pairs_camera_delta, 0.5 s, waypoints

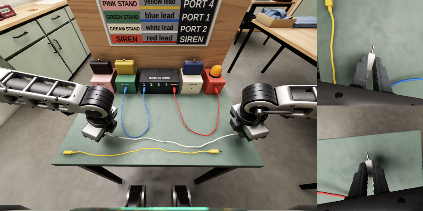R 312 103 437, 34 57 75, 12 76 -64, 11. L -210 101 440, -32 52 79, 30 -74 61, 11. Base. Head 0 50. Camera 447, 0 -64 -77

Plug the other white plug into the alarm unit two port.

R: position x=-55 y=-78 z=-11 rotation rx=+0.3 ry=-21.1 rz=-25.0 grip=-11 | L: position x=+61 y=-77 z=-11 rotation rx=+0.0 ry=+18.6 rz=+22.6 grip=-11
